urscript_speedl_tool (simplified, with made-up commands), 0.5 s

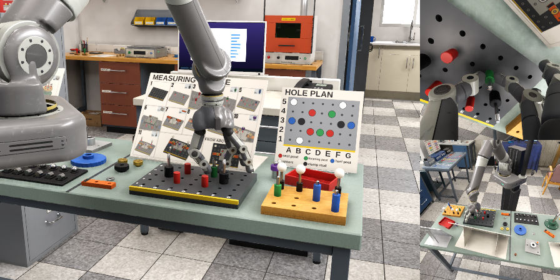R 16 409 1228, 4 100 2, 98 -4 21, 12, tips 0 -19 175, 30 94 176, 0 16 177, -30 94 176. Base. Camera 440, 0 26 97, 100 -1 0

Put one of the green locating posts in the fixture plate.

speedl(in_tool([0.000, 0.000, 0.000, 0.00, 0.00, 0.00]), a=5)
rq_move(225)
set_thumb([0.000, -0.034, 0.011])
set_index([0.000, 0.000, 0.000])
set_middle([0.000, 0.050, 0.020])
set_ring([0.000, 0.000, 0.000])
set_base([0.000, 0.000, 0.000])
